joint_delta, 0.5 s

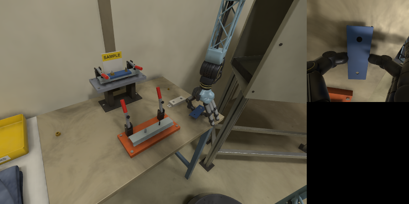R joints 34 65 3 117 56 -4 95, 479 -262 24, -1 -1 -100, -100 8 1, 40, tips 0 -32 158, 30 110 169, 0 31 159, -30 109 170. Torso joints 811. Base. Camera 334 421 583, 45 -65 -62, -80 -60 5

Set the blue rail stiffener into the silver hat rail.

R394454505573368471356485t500506498i500488506m500491497r500493503
